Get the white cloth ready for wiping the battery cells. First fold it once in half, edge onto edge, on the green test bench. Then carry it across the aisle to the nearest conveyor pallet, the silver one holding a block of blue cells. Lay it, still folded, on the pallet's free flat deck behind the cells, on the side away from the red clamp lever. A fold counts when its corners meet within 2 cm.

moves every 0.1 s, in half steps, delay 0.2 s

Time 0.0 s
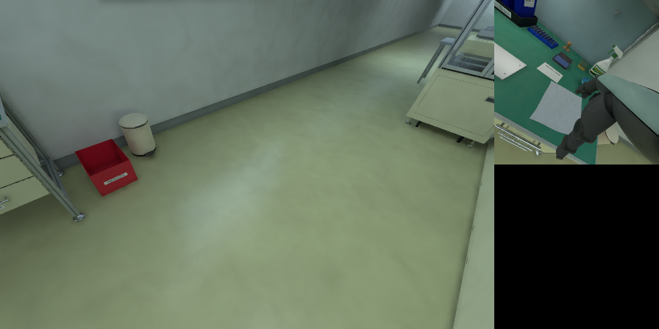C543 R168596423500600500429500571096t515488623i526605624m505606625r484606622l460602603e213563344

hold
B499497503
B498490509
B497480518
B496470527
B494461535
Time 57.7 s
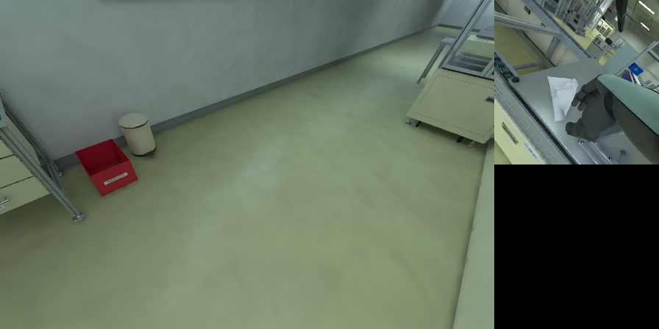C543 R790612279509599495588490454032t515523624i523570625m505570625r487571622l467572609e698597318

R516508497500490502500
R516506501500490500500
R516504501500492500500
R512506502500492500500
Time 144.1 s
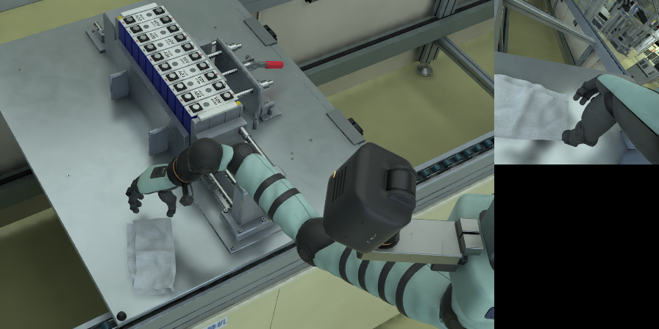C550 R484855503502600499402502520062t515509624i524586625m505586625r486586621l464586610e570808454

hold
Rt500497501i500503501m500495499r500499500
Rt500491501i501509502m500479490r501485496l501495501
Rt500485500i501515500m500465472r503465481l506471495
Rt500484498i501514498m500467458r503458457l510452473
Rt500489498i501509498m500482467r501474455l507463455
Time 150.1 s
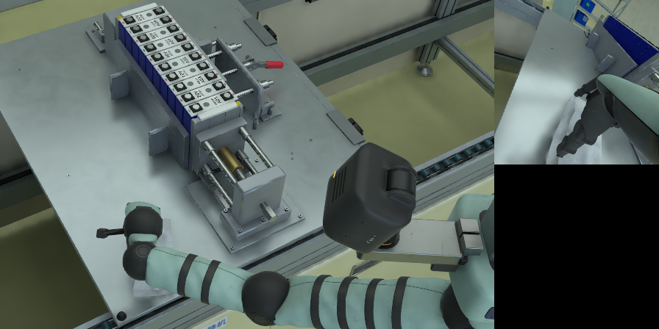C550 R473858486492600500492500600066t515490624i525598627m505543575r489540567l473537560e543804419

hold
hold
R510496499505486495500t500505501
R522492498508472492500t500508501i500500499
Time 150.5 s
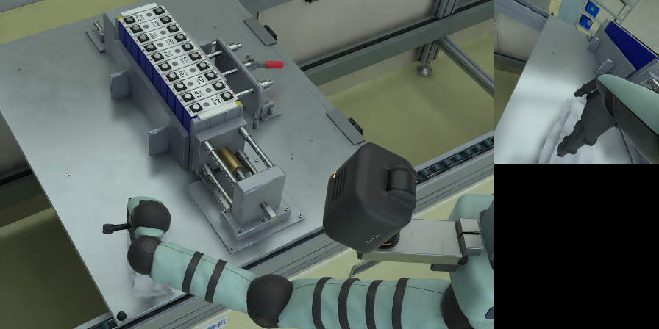C550 R474855486491600499488500599065t515490624i525598627m505543575r489540567l473537560e545807419

R529492499508468492500t500511501i500497499
R529492499509466494500t500511500i499495499
R526490497509466494500t500504500
R528492497509466494500t500503500i499495499
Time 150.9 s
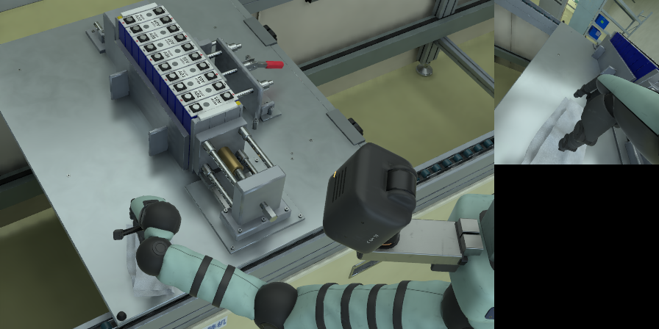C550 R479853486496600502471497596056t515499625i525595627m505543575r489540567l473537560e549813418

R524492498509468494500t500502500i500498500
R526492497509468495500i500497500
R526490497510468497500t500504500i500496500m500500499r500500499l500500499
R528492497510468497500t501518499i499481499m500500497r500500497l500500498
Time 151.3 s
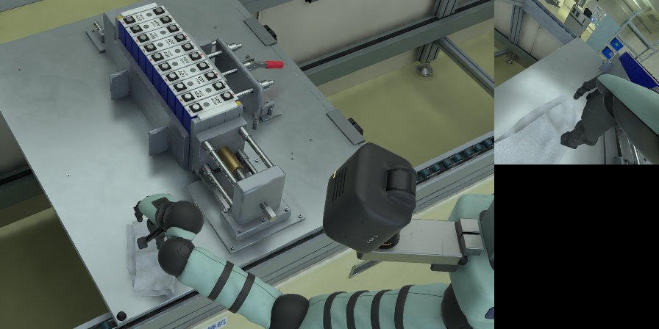C550 R485851485500600509447492584047t515505625i524589626m505543575r489540567l473537560e557822418

R528492497512468497500t500500499i500500499m500500499r500500499l500501500
R526492497510470497500t500495500i501505500m500500501r500500501l500500501
R516496498506482498500
hold
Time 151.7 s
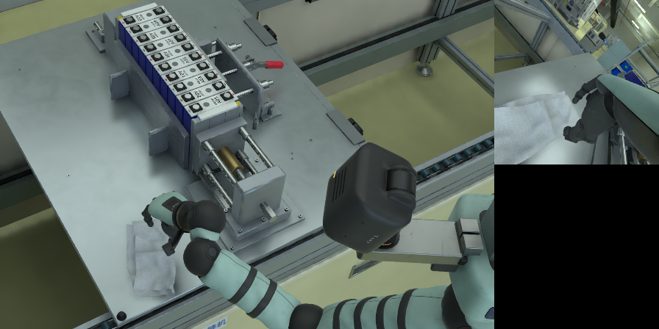C550 R491849485499598517427487568030t516515624i523578626m505544573r489540565l473538559e566831417

hold
hold
R489500497496512501500t500501500
R478502494493526504500t500504500i500496500
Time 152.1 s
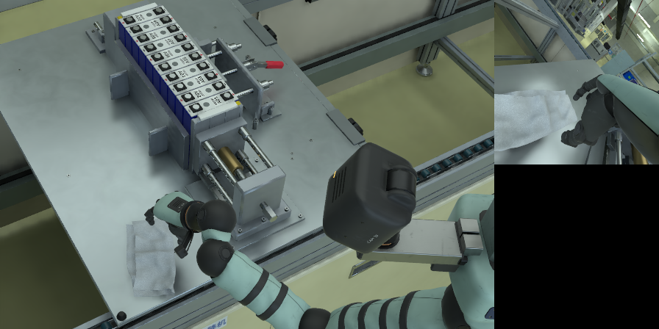C550 R493848485498598520422486561043t515507625i524587626m505544574r489540566l473538560e569833417

R473504493491532505500
R478508494491532505500i500496500
R476510494491530505500t500502500i500496500
R475510492491528505500i500496500
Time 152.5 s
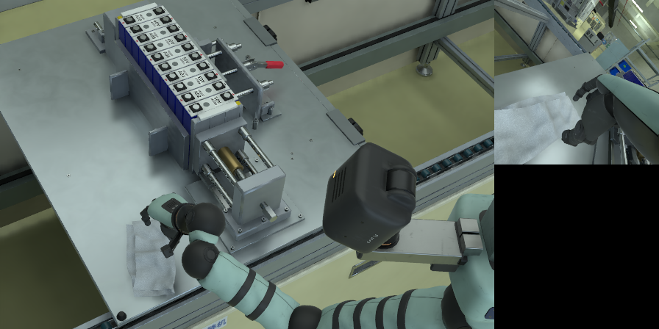C550 R489849483499599515433488574039t515510625i524584626m505544574r489540566l473538560e563829416

R478510494491528506500t500502500
R480512493491528506500t500503500
R480514493489528507500t500499500i500498500
R480514493490528509500t500508499i499490498m500500499r500500499l500500499
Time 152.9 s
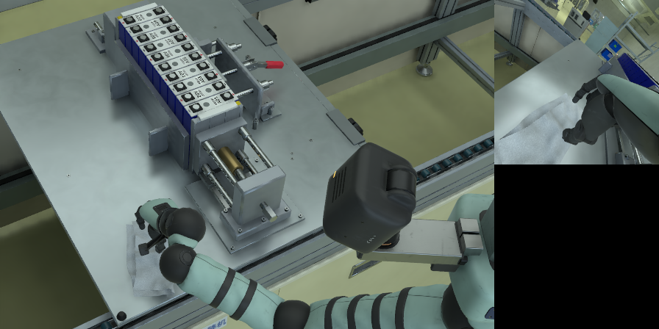C550 R484851482497600509452491587035t515511625i523579626m505544574r489540566l473538560e556823415

R479516491490530511500t499500500i500500499m500500499r500499500
R479518491489530513500t499501500i500503500m500500501r500499500
R479520491488530516500t500498500m500500501r500500501
R483522492490528515500r500501500l500500501
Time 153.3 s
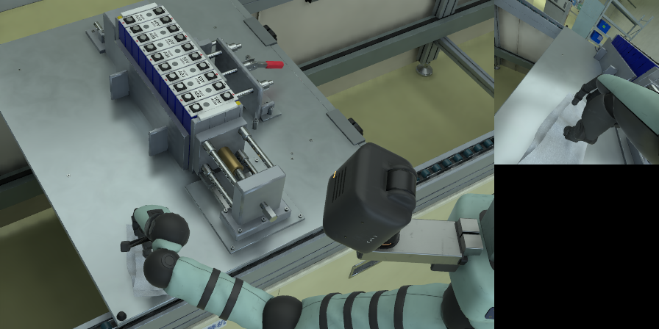C550 R480854480492600503471495595028t515516624i523573625m505544574r489540566l473538559e551818415

R490524494494518510500
R495524497497508505500
R498522499499502502500
R500520500
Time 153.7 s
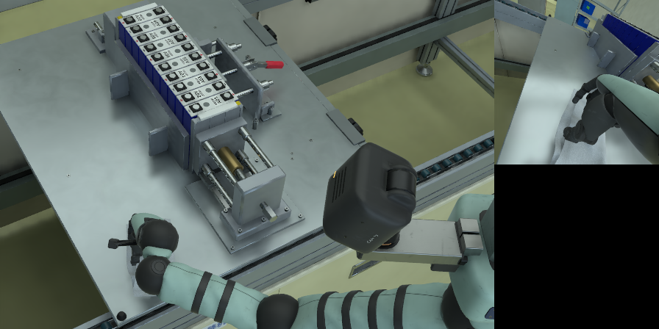C550 R475860478481598497493501600032t515514624i523578625m505544575r489540566l473537560e550816414

R500514500
R500510500
hold
hold
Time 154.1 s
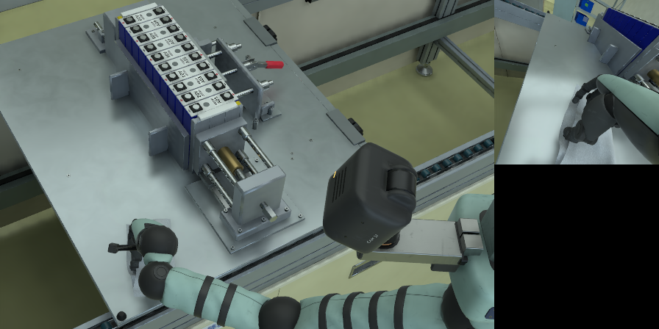C550 R475864478480598497494502600032t515514624i523578625m505544575r489540566l473538560e551818414

R497504505500498500500
R495504512500494500500
R491504519500490500500t500501500
R486504524500488500500i500501500
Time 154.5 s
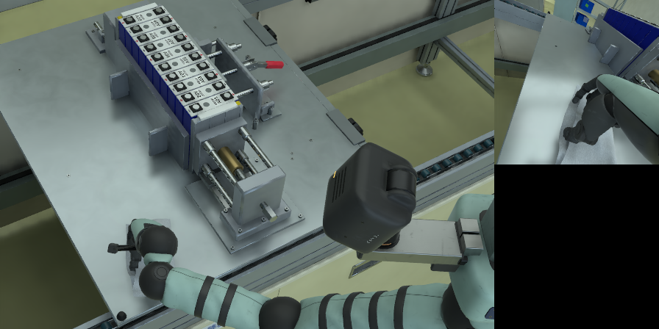C550 R474864478480598497493502600032t515513624i523578625m505544575r489540566l473538560e551818414

R481504530500484500500t500502500
R478504535500480500500
R475504540500478500500i500501501
R474504542500478500500
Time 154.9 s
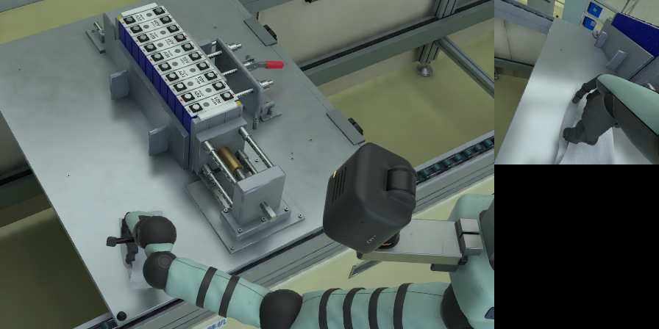C550 R470864483480598495484502599033t515513624i523578625m505544575r489540566l473538560e552817418

R475504540500478500500t500502500
R478504535500480500500t500501500i500502500
R481506530498482501500t500499500
R484504525498486501500t500499500
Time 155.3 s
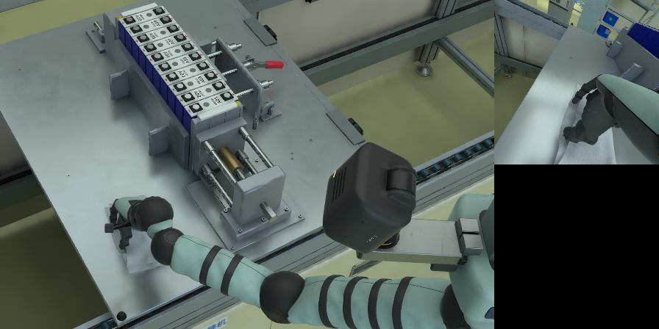C550 R465864492482598492468502595031t515515624i523578626m505544575r489540566l473538560e552813426

R489504522500490500500
R492504515500492500500i500502500
hold
R501504504498498501500
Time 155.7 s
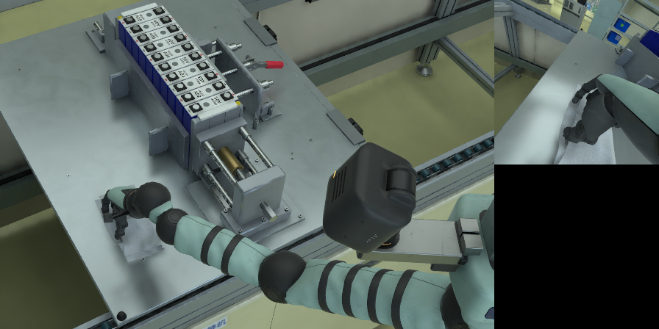C550 R461864498482598490458502591032t515514624i523578626m505544575r489540566l473538560e551806433

hold
R502504499
hold
R501500498
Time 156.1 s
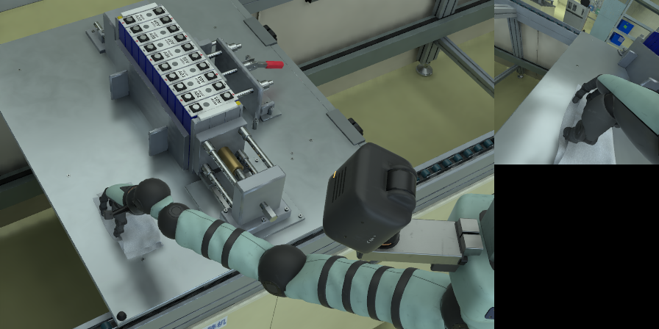C550 R460864499482598489456502590032t515514624i523579626m505544575r489540566l473538560e551805435

R502490499
R502480499502500499500
R502470499503500497500i500499500
R506464498509500494500
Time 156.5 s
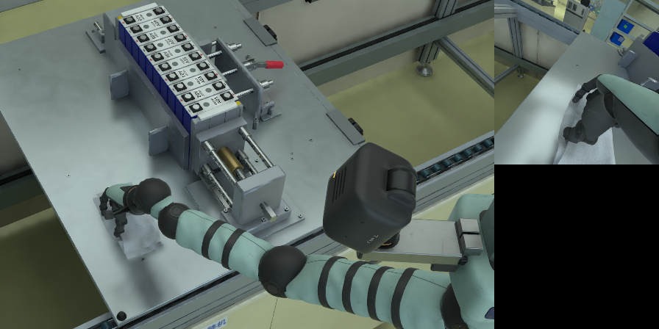C550 R460863499482598489456502590033t515514624i523580626m505544575r489540566l473538560e551805434

R512456499517502487500
R515462496519502485500
R509478495512500491500
hold
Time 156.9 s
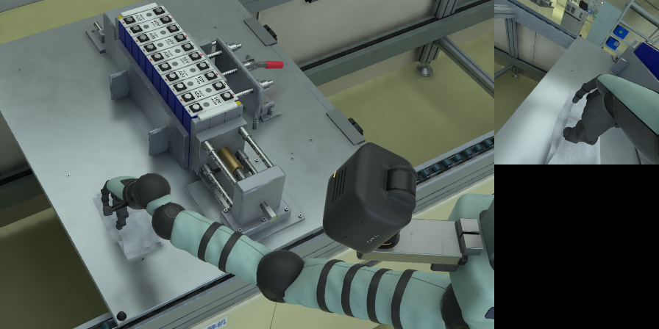C550 R462855499487599497456498590032t515514624i523579626m505544575r489540566l473538560e549805431

hold
hold
hold
R528490511502490493500
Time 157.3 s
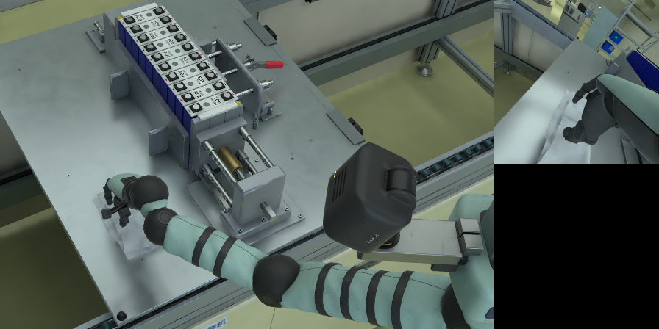C550 R464853499491600502456495590032t515514624i523579626m505544575r489540566l473538560e548805429

R554480525503480487500
R566478530502478485500
R564476529504476484500
R563476527506476484500
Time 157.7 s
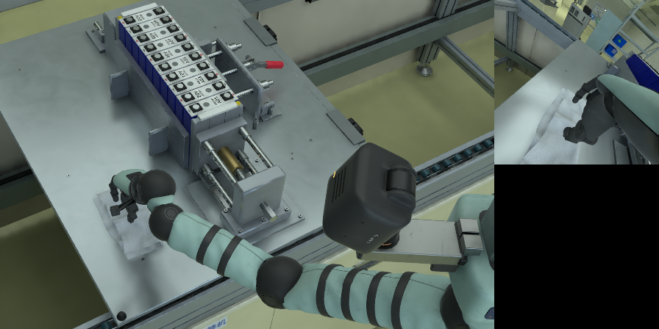C550 R470850501496600503449496586032t515514624i523579626m505544575r489540566l473538560e550808430

R561480525504478484500
R535488514502486491500
R510496506
hold
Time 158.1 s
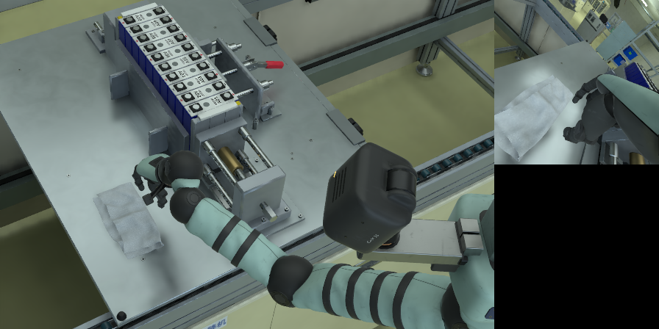C550 R484845507507600507435500576032t515514624i523579626m505544575r489540566l473538560e556812434

hold
R510486460509504510500t500498500i500502500
R522472420516508521500t500495500i501505500
R530474395516508523500t500491500i501508500
